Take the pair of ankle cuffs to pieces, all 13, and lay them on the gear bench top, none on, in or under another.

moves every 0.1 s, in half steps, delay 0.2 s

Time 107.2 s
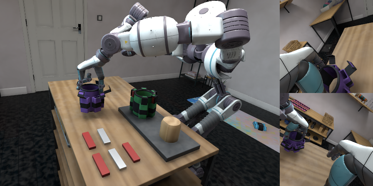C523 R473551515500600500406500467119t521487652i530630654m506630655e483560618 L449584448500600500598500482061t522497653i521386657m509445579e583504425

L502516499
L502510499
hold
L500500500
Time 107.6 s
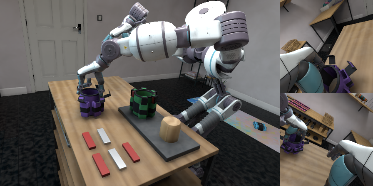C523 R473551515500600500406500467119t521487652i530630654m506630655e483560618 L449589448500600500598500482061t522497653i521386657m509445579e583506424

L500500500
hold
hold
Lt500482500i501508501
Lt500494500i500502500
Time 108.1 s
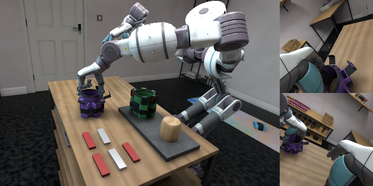C523 R473551515500600500406500467119t521487652i530630654m506630655e483560618 L449590448500600500598500482061t522497653i521386657m509445579e583506424

Lt500501500i500499500
hold
Li499498499
Lt500500501i500498499
Lt500502500i500496499
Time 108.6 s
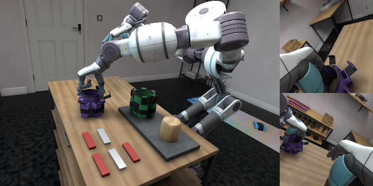C523 R473551515500600500406500467119t521487652i530630654m506630655e483560618 L449590448500600500598500482064t521499653i521385657m509445579e583506424

Lt500508500i500489497m500501504
Lt500510500i500484496m500500507
Lt500510499i500485496m500499509
Lt500504499i500490497m500500508
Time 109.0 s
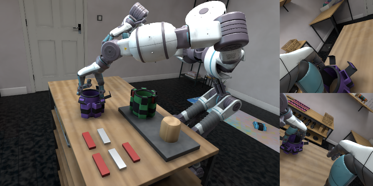C523 R473551515500600500406500467119t521487652i530630654m506630655e483560618 L449590448500600500598500482071t521505653i521383656m509445580e583506424

Lm500500506
Lm500501505
Li500501500
hold
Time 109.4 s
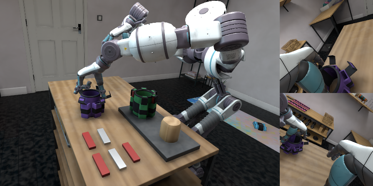C523 R473551515500600500406500467119t521487652i530630654m506630655e483560618 L449590448500600500598500482084t521512652i521371653m509445589e583506424

Li500502501
hold
L502494499
L502486499
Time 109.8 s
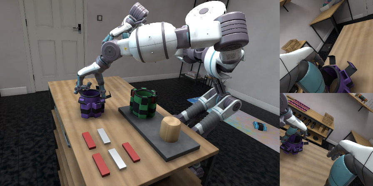C523 R473551515500600500406500467119t521487652i530630654m506630655e483560618 L449590448500600500598500482082t521511652i521372653m509446592e583506424

L502474499
L502466499
L500456497
L499452498
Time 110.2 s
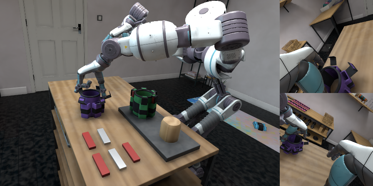C523 R473551515500600500406500467119t521487652i530630654m506630655e483560618 L449586448500600500598500482082t521511652i521373654m509446592e584505424

L498454501
L500462503
L501480502
hold
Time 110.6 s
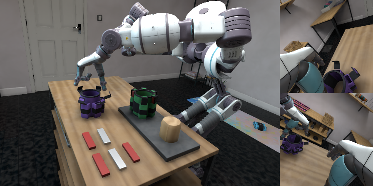C523 R473551515500600500406500467119t521487652i530630654m506630655e483560618 L449577448500600500598500482082t521511652i521373654m509446592e585502425

L499500498
L499500498
hold
hold
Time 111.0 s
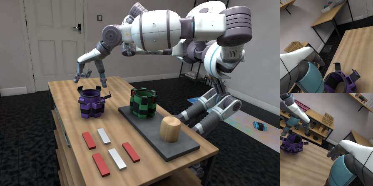C523 R473551515500600500406500467119t521487652i530630654m506630655e483560618 L449575448500600500598500482082t521511652i521373654m509446592e585501425

hold
L512496495503500500500t500494501i500506501
L526494491507498499500t500491501i500509501
L541490487513496500500t500489501i500511501
L550488485516494500500t500489500i500510500
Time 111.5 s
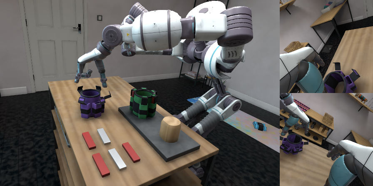C523 R472551515500600500406500467119t521487652i530630654m506630655e483560618 L452575447500600502598500482074t521506653i521379655m509446592e588502423

L556486480519494498500t500489500i500510500
L560484479522494498500t500490500i500511500
L563484476522494498500t500490500i500511500
L566484477522494498500t500490500i500511500
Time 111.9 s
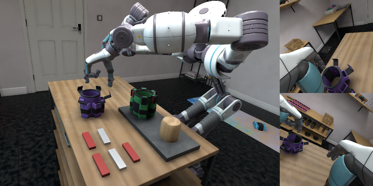C523 R473551515500600500406500467119t521487652i530630654m506630655e483560618 L463572444500599515599502487054t522493653i521392655m509446592e600505417

L568484478522494498500t500491500i500511500
L568482478522494498500t500491500i501511500
L565484478520494496500t500491500i500505500
L565488478520494496500t500491500i500505500
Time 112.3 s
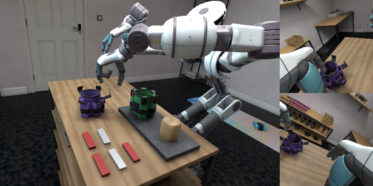C523 R473551515500600500406500467119t521487652i530630654m506630655e483560618 L477568440500596529600503492036t522482654i522405655m509446592e616511410

L563496479520494496500t500498499i500506499
L565500478519496498500t500501500i500502500
L565506478516496497500t500499500i500501500
L565512478514496499500t500496500i500503500
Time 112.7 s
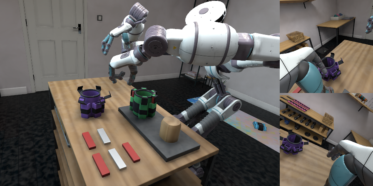C523 R473551515500600500406500467119t521487652i530630654m506630655e483560618 L489566437500591541600502496027t521475653i522411654m509446592e626516407

L564518481514496499500t501488498i502511498m500500497
L564518481514496499500t500498500i500499500m500500501
L560520485513496497500i500496500m500500501
L554520487512498498500
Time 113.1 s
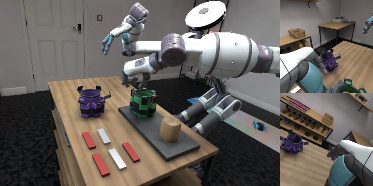C523 R473551515500600500406500467119t521487652i530630654m506630655e483560618 L504569432499586551600502500017t522469652i523417654m509446591e644527404

L544522490509498498500i499498500
L532526492507498499500
L517530499504500499500t500501500
L507532502
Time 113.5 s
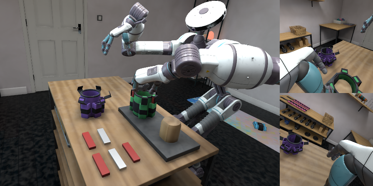C523 R473551515500600500406500467119t521487652i530630654m506630655e483560618 L513574430498582557600501502024t522473653i522411654m509446593e654534404

L501528504
L501526504
L501522504
L500516503
